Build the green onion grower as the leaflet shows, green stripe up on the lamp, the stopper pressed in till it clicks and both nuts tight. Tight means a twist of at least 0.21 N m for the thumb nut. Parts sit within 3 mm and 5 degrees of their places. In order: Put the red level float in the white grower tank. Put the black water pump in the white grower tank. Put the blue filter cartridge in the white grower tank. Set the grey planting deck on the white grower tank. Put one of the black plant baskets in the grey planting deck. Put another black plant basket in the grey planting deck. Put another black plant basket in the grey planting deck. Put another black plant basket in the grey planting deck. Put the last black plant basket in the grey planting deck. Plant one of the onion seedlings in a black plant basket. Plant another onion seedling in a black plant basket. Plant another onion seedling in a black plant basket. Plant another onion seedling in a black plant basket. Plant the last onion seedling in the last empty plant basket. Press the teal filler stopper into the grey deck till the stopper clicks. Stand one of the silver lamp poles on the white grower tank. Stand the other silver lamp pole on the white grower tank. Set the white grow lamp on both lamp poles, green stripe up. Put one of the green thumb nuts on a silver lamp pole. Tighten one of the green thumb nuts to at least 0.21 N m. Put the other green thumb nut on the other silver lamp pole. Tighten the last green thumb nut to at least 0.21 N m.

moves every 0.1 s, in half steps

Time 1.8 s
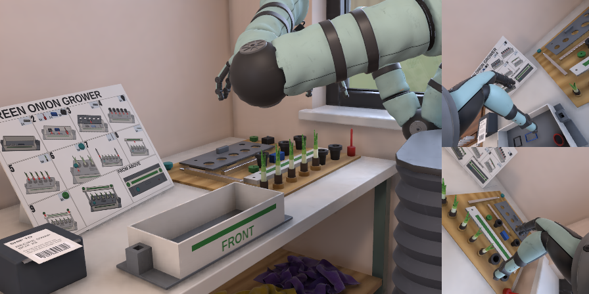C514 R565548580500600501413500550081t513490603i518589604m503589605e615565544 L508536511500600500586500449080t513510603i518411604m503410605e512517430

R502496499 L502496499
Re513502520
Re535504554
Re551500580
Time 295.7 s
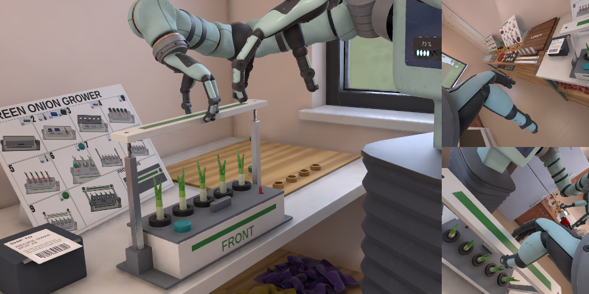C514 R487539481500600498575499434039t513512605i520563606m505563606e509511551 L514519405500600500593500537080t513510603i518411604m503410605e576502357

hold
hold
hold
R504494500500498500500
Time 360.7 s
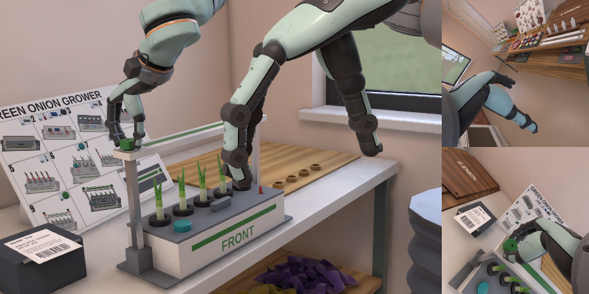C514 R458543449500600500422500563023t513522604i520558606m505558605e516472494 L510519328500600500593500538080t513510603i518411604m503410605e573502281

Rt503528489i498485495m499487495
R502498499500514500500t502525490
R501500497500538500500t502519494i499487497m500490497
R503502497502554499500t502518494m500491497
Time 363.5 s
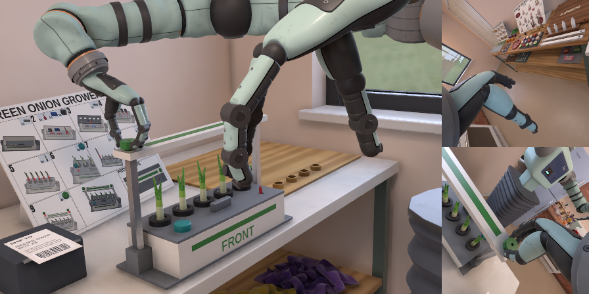C514 R459543450500600500587500450020t513524604i520557605m505556604e504494481 L510519328500600500593500538080t513510603i518411604m503410605e573502281

R504500500500560500500
R504500500498562501500
R503500503498562501500
R503500503498548501500
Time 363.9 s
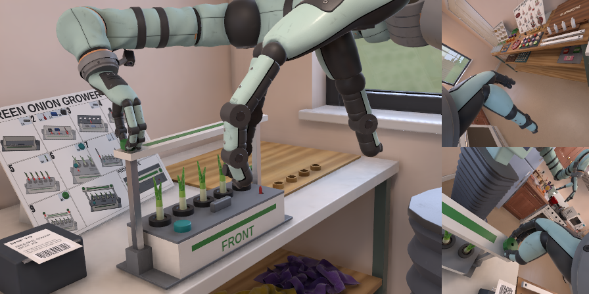C514 R459543450500600500556500417020t513524604i520557605m505556604e510500491 L510519328500600500593500538080t513510603i518411604m503410605e573502281

R503500501
R502500499500506500500
hold
hold
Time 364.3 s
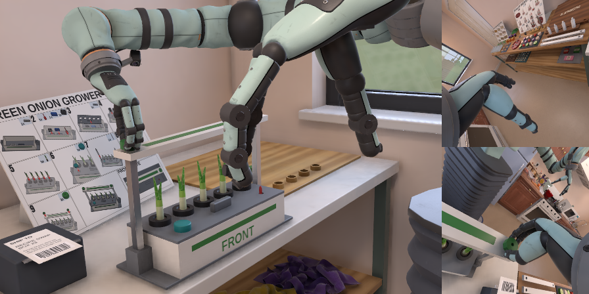C514 R459543450501600499551499414020t513524604i520557605m505556604e511501493 L510519328500600500593500538080t513510603i518411604m503410605e573502281

hold
Rt502514496i498491498m500495498
Rt499500500i500499500m500499500
Rt500499500i500501500m500501500
Rt500499500i500502500m500502500
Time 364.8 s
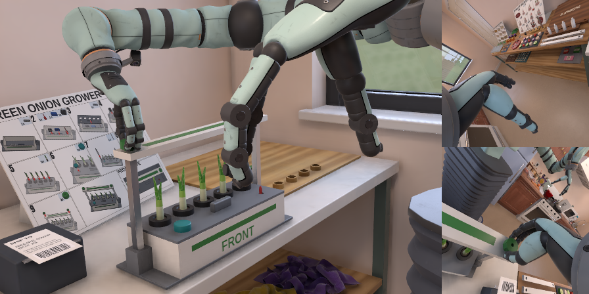C514 R459543450500600499551499414024t512521604i520559606m505557604e511501493 L510519328500600500593500538080t513510603i518411604m503410605e573502281

Rt501499500i500502500m500503500
Rt501498500i500503500m500503500
Rt501492500i500506500m500507501
Rt500493500i500505500
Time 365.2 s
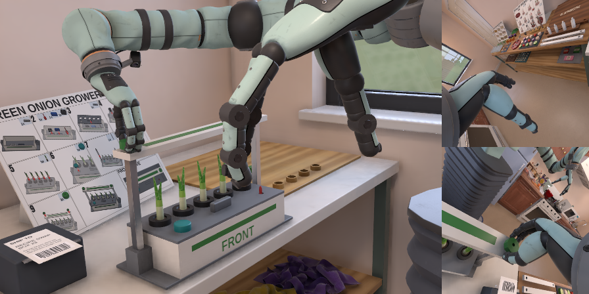C514 R459544450500600499551499414033t513517604i520563606m505562605e512501493 L510519329500600500593500538080t513510603i518411604m503410605e573502281

Rt500495500i500502499m500503500
Rm500501500
R504496498501476502500i500499500
R502498499501434502500
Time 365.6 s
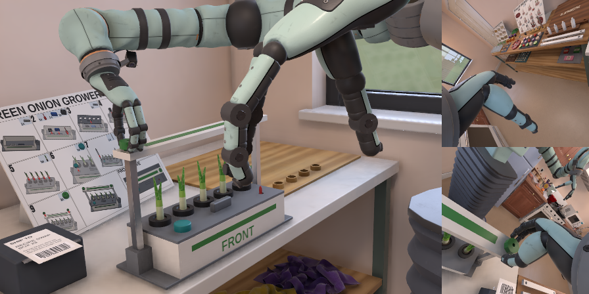C514 R459544450500600499563500423037t513514604i520564605m505564605e510500492 L510518329500600500592500538080t513510603i518411604m503410605e573502281

R501498497501408502500
R502496495501400502500
R503496497503400501500m501501501
R504496498503400501500
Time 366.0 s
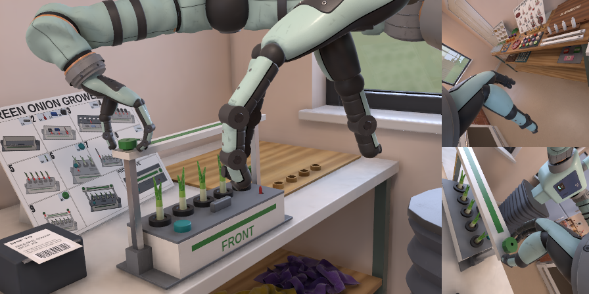C514 R458544450499600499599500487039t513514604i520566606m505565605e502492476 L510519328500600500592500538080t513510603i518411604m503410605e573502281

R505494502503398501500i500499500
R504496505503398501500i500497500
R502498505503398501500i500496499
R502498504503398501500i501496499
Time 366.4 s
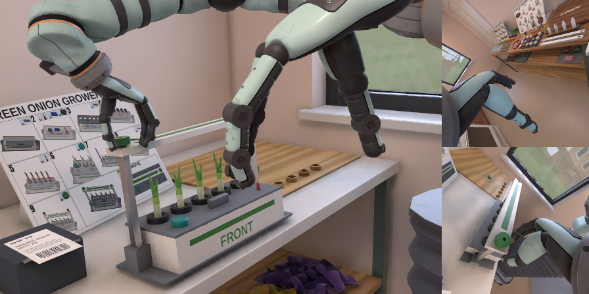C514 R459543450500600499580501560038t513514604i519565605m506565606e501483470 L510519328500600500593500538080t513510603i518411604m503410605e573502281

R500500504502398499500i502496499
R499500503502398499500e512478521
R501500502503398501500i502497500
R501500502501398502500
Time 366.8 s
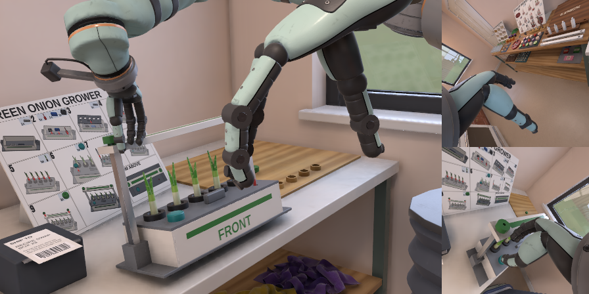C514 R458543450500600501515499599036t513514604i520560604m506565606e504477475 L510519328500600500593500538080t513510603i518411604m503410605e573502281

R500500500500422500500i501501501
R500500500500464500500i501503501
Ri501505501
R498500501i502506501
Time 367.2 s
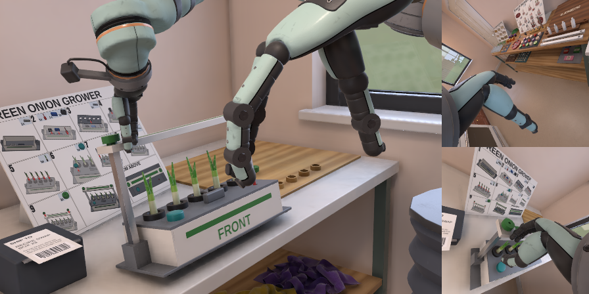C514 R458543449500600501489499599035t513514604i520559605m506565606e506474479 L510519328500600500593500538080t513510603i518411604m503410605e573502281

Ri502507501
Ri502507501
R502500504497486499500
R500500504499448498500i501506501
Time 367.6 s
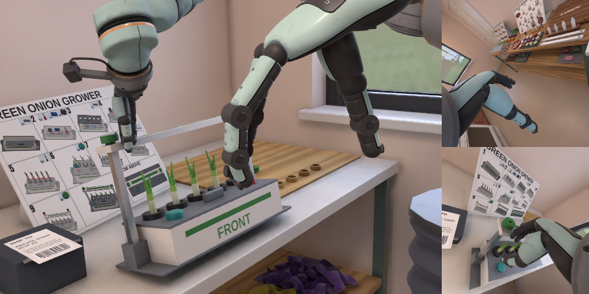C514 R458543449500600501479499598037t513514604i520563605m506565606e507474480 L510519328500600500593500538080t513510603i518411604m503410605e573502281

R500502504500414500500
R502500504498402501500
R503498501498412501500i501505500
R503498501498450501500
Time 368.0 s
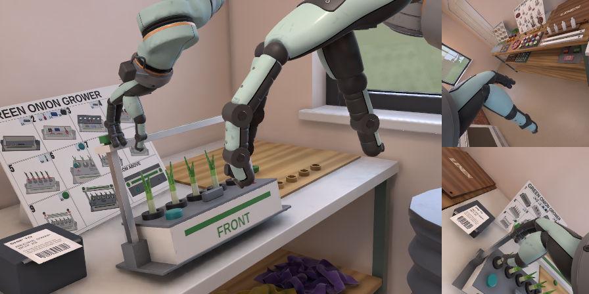C514 R459543449499600501424499565037t513514604i521565606m505563605e514473492 L510518328500600500593500538080t513510603i518411604m503410605e573502281

Rm500501500
hold
R497500499500500500500i500503500m500502500
hold
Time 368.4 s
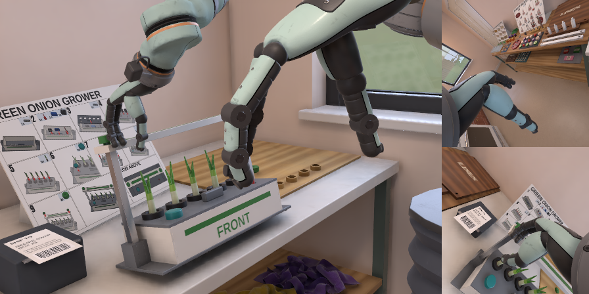C514 R458543449499600502422498563037t513514604i520565606m505563605e515473493 L510519328500600500593500538080t513510603i518411604m503410605e573502281

hold
hold
Ri500502500m501503500
hold
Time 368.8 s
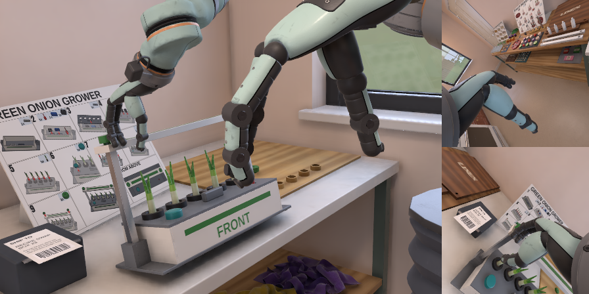C514 R459543449499600501422498563038t513514604i520565605m505563605e515473493 L510519328500600500593500538080t513510603i518411604m503410605e573502281

R502500499
R504500498i500501500
R505500496
R507500495
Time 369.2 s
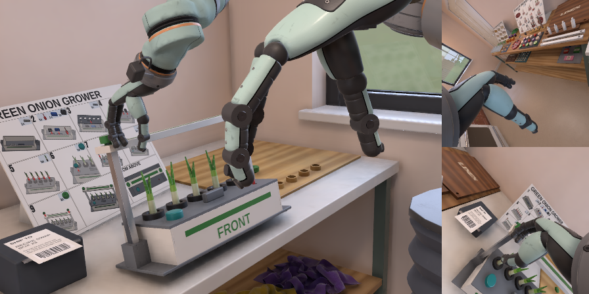C514 R459544448499600501422498563038t513514604i520566605m505563605e515473493 L510519328500600500593500538080t513510603i518411604m503410605e573502281

R510500493i499500500
R512502493m501503501
R512502493i500499500
R511504491i500498500m501504501
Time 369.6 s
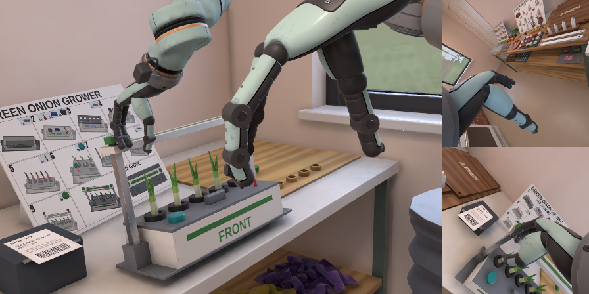C514 R462544446499600502422498563038t513514604i520565605m506563605e515473493 L510519328500600500593500538080t513510603i518411604m503410605e573502281

R511504491
R511504491m500504500
R511504491
R511502491
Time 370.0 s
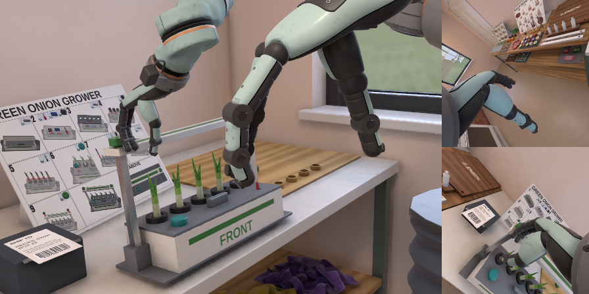C514 R465545444499600502422498563037t513514604i520564605m505564605e514473492 L510519328500600500593500538080t513510603i518411604m503410605e573502281

R511502491
R509502491
R508502494
R507502495m501505501
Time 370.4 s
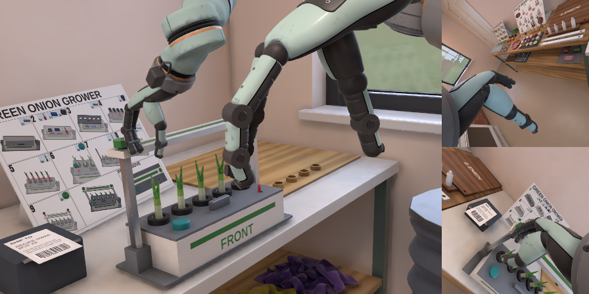C514 R467545442499600502422498563037t513514604i520564605m505563605e513473491 L510519328500600500593500538080t513510603i518411604m503410605e573502281

R505502496
R505502496
R505502496
R505502496
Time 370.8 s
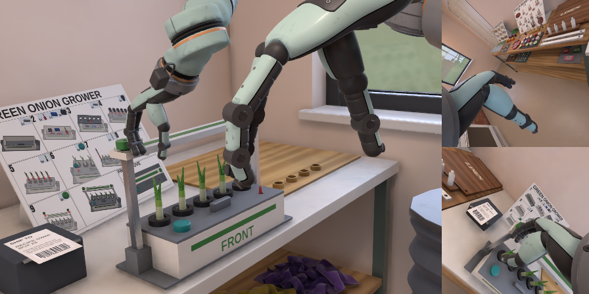C514 R468545441499600502422498563038t513514604i520564605m505565605e513473490 L510519328500600500593500538080t513510603i518411604m503410605e573502281

R504502498
R504502498
R505502496
R507502495m500501500
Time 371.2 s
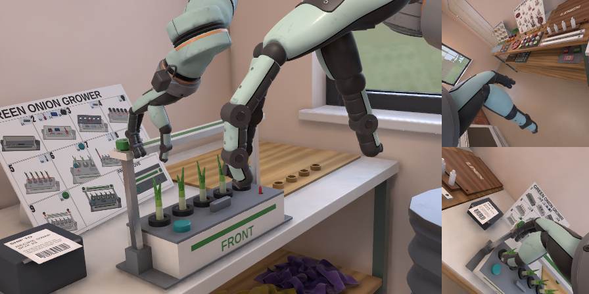C514 R469546440499600501422498563039t513514604i520564605m506567606e512473489 L510519328500600500593500538080t513510603i518411604m503410605e573502281

R508498494
R510496493m500499500
R512496493m500498500
R514494492m500497500
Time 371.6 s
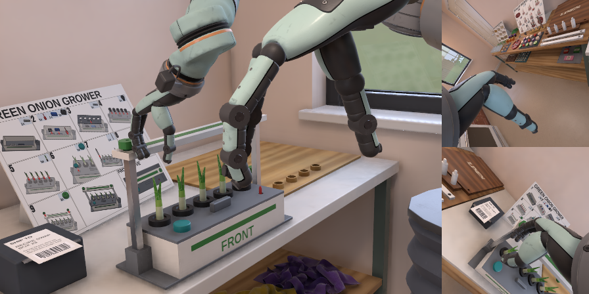C514 R470546439499600501422499563038t513514604i520564605m506566606e512473489 L510519328500600500593500538080t513510603i518411604m503410605e573502281

R511494495
R505496498
hold
hold
R503494501i500501500m500501500
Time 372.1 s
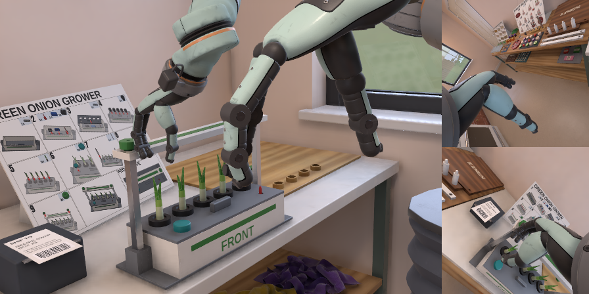C514 R471546438499600501422499563037t513514604i520564605m506564606e512472488 L510519328500600500593500538080t513510603i518411604m503410605e573502281

R503478501499500498500t500498501i500502500m500502500
R501460502
R494458507t500498500i500502500
R486464513
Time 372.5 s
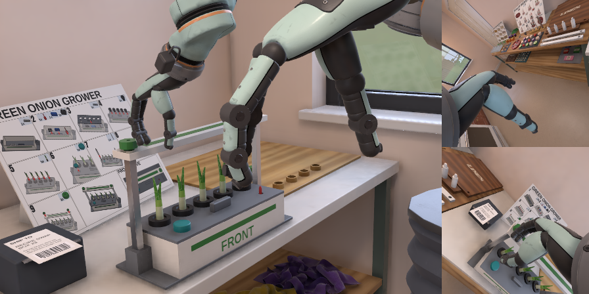C514 R470540439500600501422500563041t513512605i520566605m506566606e514470490 L510519328500600500593500538080t513510603i518411604m503410605e573502281

R472476526
R463488534
R460494538
R461496535
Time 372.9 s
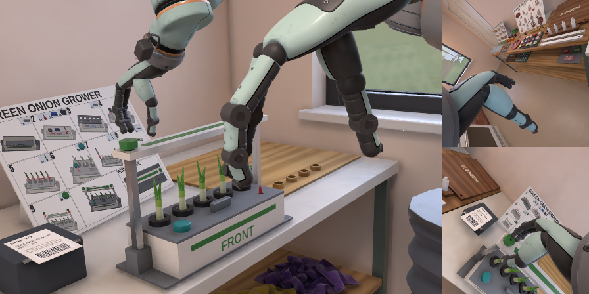C514 R462537446501600501422500563042t513512604i520567605m506566606e516470494 L510519328500600500593500538080t513510603i518411604m503410605e573502281

R474502525
R489508514
R498512505
R502518499
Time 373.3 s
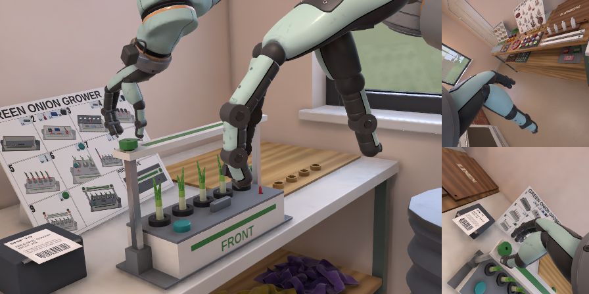C514 R458539450500600501422500563042t513512604i520567605m506566606e516471494 L510519328500600500593500538080t513510603i518411604m503410605e573502281

R504520498500500500500
R504516498
R502508499
hold
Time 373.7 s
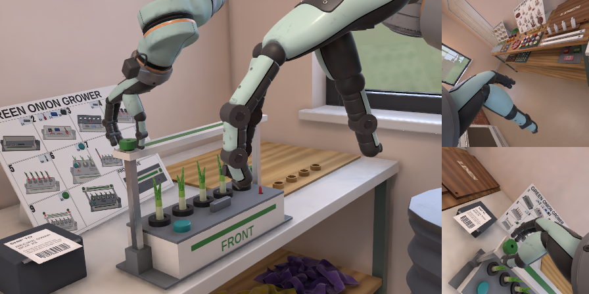C514 R458543449501600501422500563042t513512604i520567605m506566606e515473494 L510519328500600500593500538080t513510603i518411604m503410605e573502281

hold
R504496500
Rt500503500i500497500m500496500
Rt500509500i500492500m500491500
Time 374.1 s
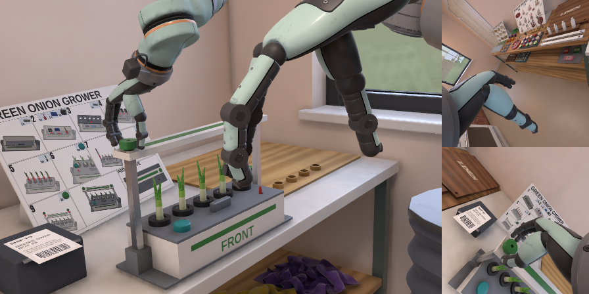C514 R458543450500600500422500563039t513513604i520565606m506564606e516473494 L510519328500600500593500538080t513510603i518411604m503410605e573502281

Rt500512500i500488500m500487500
Rt500512500i500488500m500494500
Rt500504500i500494500m500494499
Rt500504499i500497499
Rt501516495i499493497m499490496
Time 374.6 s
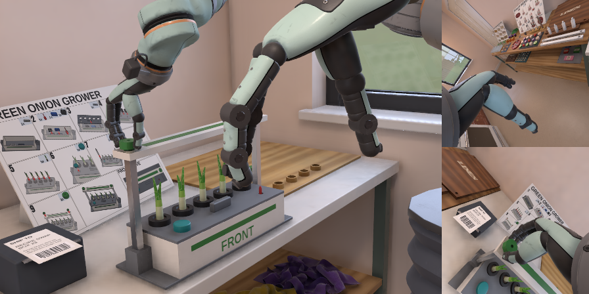C514 R458543450500600500422500563024t513519605i520556606m506556606e516473494 L510519328500600500593500538080t513510603i518411604m503410605e573502281

Rt503527490i498488495m499487494
R502496499500504500500t503529488i498486495m499485493
R503496497500526500500t503529488i498485495m499484493
R503498497501550502500t503528489
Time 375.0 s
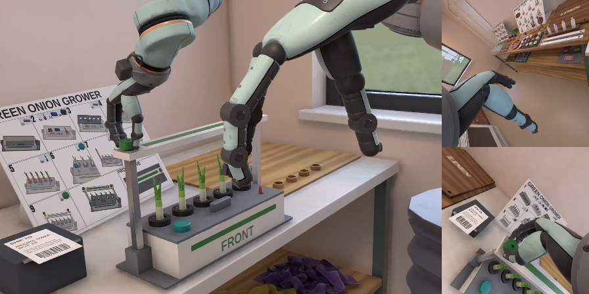C514 R458543450500600500432500573021t513522604i521555605m505555605e514473492 L510519329500600500593500538080t513510603i518411604m503410605e573502281

R503498497501558502500
R504498498500560500500
R504498498500562500500
R504498498500562500500
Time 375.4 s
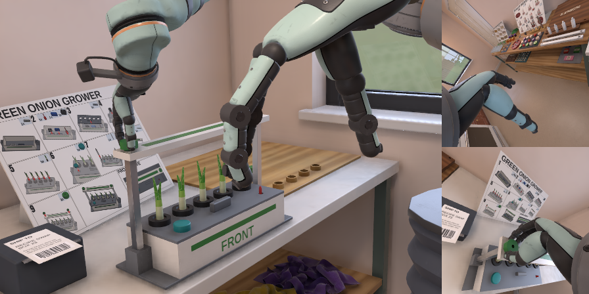C514 R458543449500600500472500596020t511522604i521554605m504555605e509473484 L510519328500600500593500538080t513510603i518411604m503410605e573502281

R504498498500560500500
R504498498502560499500
R502498499502560499500
R502498499500560500500t508529489i497488496
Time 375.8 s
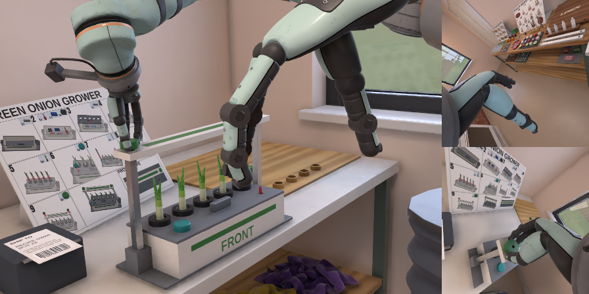C514 R458543450501600500518500598020t507522604i521553605m504556606e504475476 L510519328500600500593500538080t513510603i518411604m503410605e573502281

R504498498500560500500
R504498500500558500500
R502498499500542500500t512528489i497487496
R504496498500496500500
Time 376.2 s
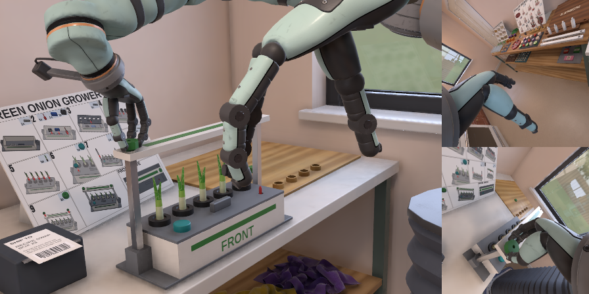C514 R458543450501600500549499587019t506523604i521553605m504556606e502478471 L510519329500600500593500538080t513510603i518411604m503410605e573502281

R504496500
hold
Rt512529488i496486495m501483492
hold
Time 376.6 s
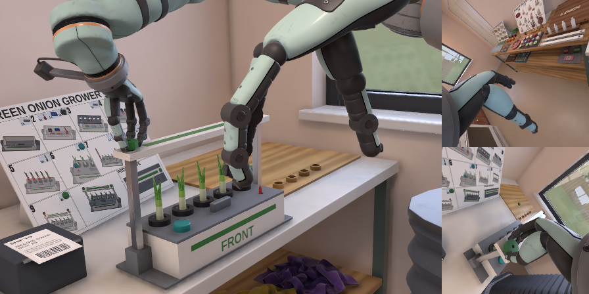C514 R458543450501600500543499590020t509522604i521554605m505556606e503477472 L510519328500600500593500538080t513510603i518411604m503410605e573502281

hold
R504498498500512500500
R503498497498524501500
R501498497498532501500t510529488i498484494m497485493
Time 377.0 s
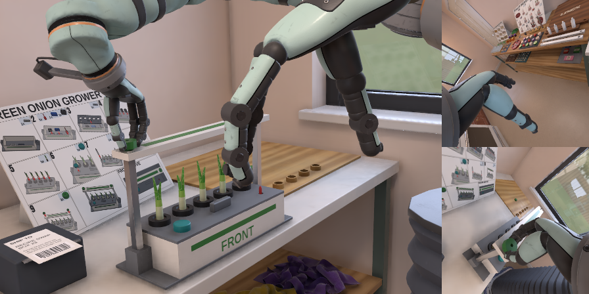C514 R458543450501600499553500585020t511522604i520555606m507554605e502478471 L510519328500600500593500538080t513510603i518411604m503410605e573502281

R501498497500532500500
R502498499501522502500
R502498499
Rt512528488i497483494m501487495
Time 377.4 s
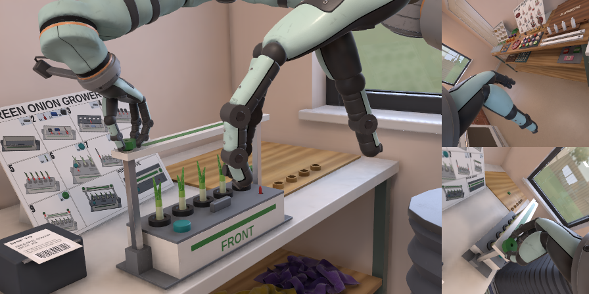C514 R458543450500600500563500578018t510523604i521555605m504553605e502479470 L510519328500600500593500538080t513510603i518411604m503410605e573502281

hold
Rt511524491i497485495m500489496
Rt504511497i498494498m499495498
Rt499500500i499500500m499500500
Rt500499500i499501500m499501500
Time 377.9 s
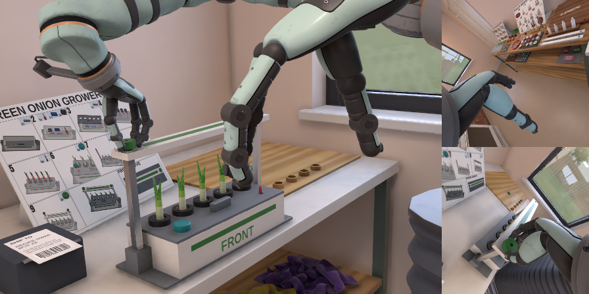C514 R458543450500600500563500578021t509522604i521557606m505554605e502479470 L510519328500600500593500538080t513510603i518411604m503410605e573502281

Rt501498500i500502500m499501499
Rt501498500i500502500m499502499
Rt501496500i500504500m500504500
Rt502493500i499508499m501510500
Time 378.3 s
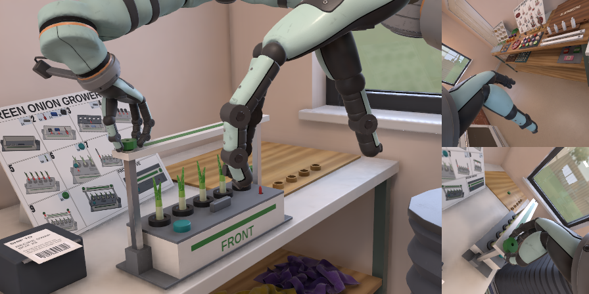C514 R458544450500600500563500577027t510519604i521560606m504558605e502479470 L510519328500600500593500538080t513510603i518411604m503410605e573502281

Ri499506499m501510500
Ri499503500m501506500
Rm501501500
R504486500
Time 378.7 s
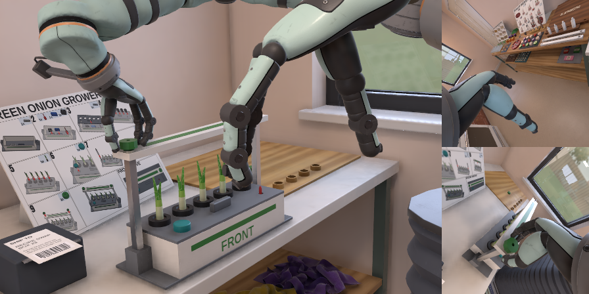C514 R458543450500600500563500577038t512514604i520565605m505565605e502479470 L510519328500600500593500538080t513510603i518411604m503410605e573502281

R504476500t501500501
R502476499
R502482499
R502488499
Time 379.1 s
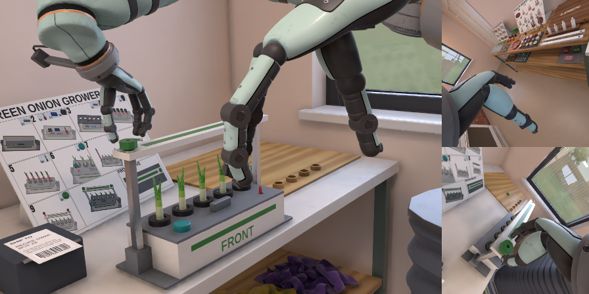C514 R458539450500600500563500577038t512514605i520565606m505565605e502477470 L510519328500600500593500538080t513510603i518411604m503410605e573502281

hold
hold
R504496500
R504488500e500486491 L504488500e511452491
R504470500e502460484 L504472500e523392483
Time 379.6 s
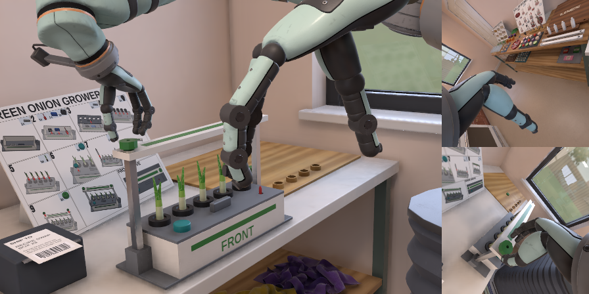C514 R458538450500600500563500577038t513514605i520565606m505565605e503475470 L510518328500600500592500538080t513510603i518411604m503410605e574498280

R504454500e504442479 L504456500e526374490
R506452499e503440477 L506450499e521384497
R504456500e501446478 L504454500e516402502
R502468499e499458478 L502468499e512424503
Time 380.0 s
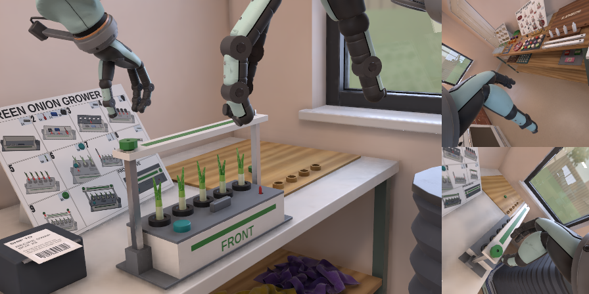C514 R459528450500600500563500577038t513514605i520565606m505565605e504461466 L510508329500600500592500538080t513510603i518411604m503410605e579471279

R500486500e498478481 L499484498e507452501
L499496498e503478503
hold
R503494501500500500500
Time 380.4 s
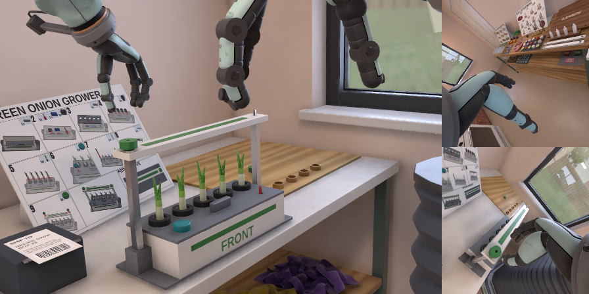C514 R458527450500600500563500577038t513514605i520565606m505565605e504458465 L510507328500600500592500538080t513510603i518411604m503410605e580465280

hold
R505496502
R511502515497498499500
R518512536494496496500
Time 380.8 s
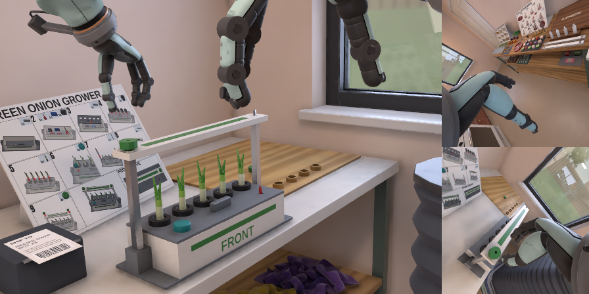C514 R459528451501600499563500578038t513514605i520565606m505565605e504458466 L510507328500600500593500538080t513510603i518411604m503410605e580464280

R527522560490492493500
R533528579488490492500
R539530588486490493500
R542532591487492495500
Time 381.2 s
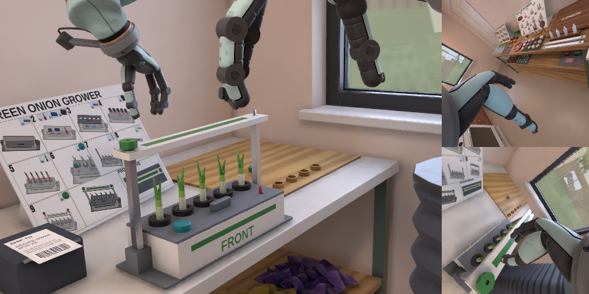C514 R465534467506599490557504582038t513514605i520565606m505565605e510459482 L510507328500600500593500538080t513510603i518411604m503410605e580465280

R542534591488494497500
R542534589488494499500
R540532590490494498500
R538530590491494500500
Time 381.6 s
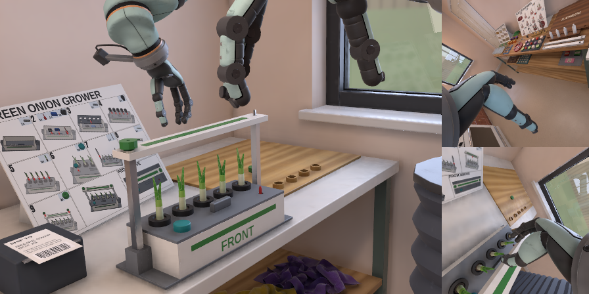C514 R474543487509598482554511584038t513514605i520565606m505565605e519461498 L510507329500600500593500538080t513510603i518411604m503410605e580465280

R538530590494494501500
R538532590495494502500
R540534590495496504500
R542534589497496503500
